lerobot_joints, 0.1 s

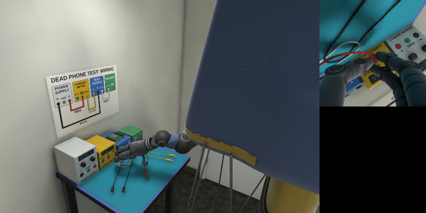R joints 17 33 -82 119 51 -50 -32, 571 37 64, 79 29 -55, 8 82 56, 0, tips 0 -10 176, 15 14 179, -15 4 176. Torso joints 915. Camera -67 614 660, 53 -77 -35, -82 -57 1
{"j1.pos": 16.8, "j2.pos": 32.5, "j3.pos": -82.2, "j4.pos": 118.9, "j5.pos": 51.4, "j6.pos": -49.9, "j7.pos": -31.8, "grip.pos": 0, "thumb_x.pos": 0.0, "thumb_y.pos": -10.5, "thumb_z.pos": 175.8, "index_x.pos": 15.2, "index_y.pos": 13.8, "index_z.pos": 178.9, "middle_x.pos": -15.2, "middle_y.pos": 4.2, "middle_z.pos": 175.8, "t1.pos": 914.8}

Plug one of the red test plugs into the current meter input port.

{"j1.pos": 14.7, "j2.pos": 27.7, "j3.pos": -80.9, "j4.pos": 116.8, "j5.pos": 62.0, "j6.pos": -50.3, "j7.pos": -39.6, "grip.pos": 0, "thumb_x.pos": 0.0, "thumb_y.pos": -4.1, "thumb_z.pos": 173.1, "index_x.pos": 15.2, "index_y.pos": 3.2, "index_z.pos": 174.8, "middle_x.pos": -15.2, "middle_y.pos": 3.9, "middle_z.pos": 175.5, "t1.pos": 914.8}
